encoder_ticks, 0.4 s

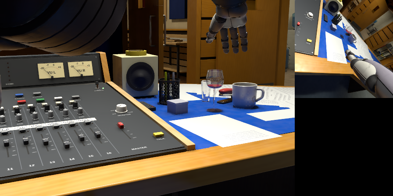R joints 165 14 -9 116 -9 -11 -7, 497 -232 1030, 0 0 -100, 100 0 0, 24, tips 50 84 64, 21 115 88, 3 126 88, -15 119 84. Torso joints 755. Camera -170 -332 1092, 92 35 -20, 35 -94 -1
3930,2205,1951,3373,1946,1925,1966,24,50,84,64,21,115,88,3,126,88,-15,119,84,755

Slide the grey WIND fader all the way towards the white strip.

3930,2205,1951,3373,1946,1925,1966,0,20,40,69,14,45,106,5,37,66,-8,34,59,755
